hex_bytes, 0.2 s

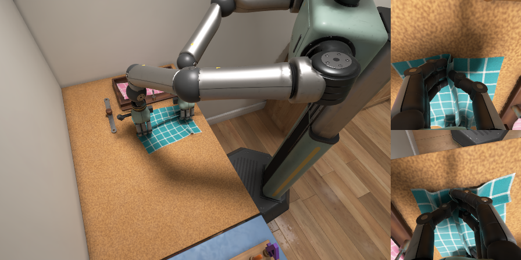R 10 884 729, 0 100 1, 35 0 -94, 0, tips 0 -6 142, 23 2 144, 0 11 146, -23 2 145. L -179 884 640, 0 100 0, -35 0 94, 0, tips 0 -6 141, 23 -25 146, 0 -22 146, -23 -20 145. Base. Camera 903, 6 81 59, 100 -7 0

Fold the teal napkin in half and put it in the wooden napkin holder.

7FB800746800800800FF18008008008008008008008008008008008007F17FA73D800800800FFF800800800800811801800800800800800800800800800
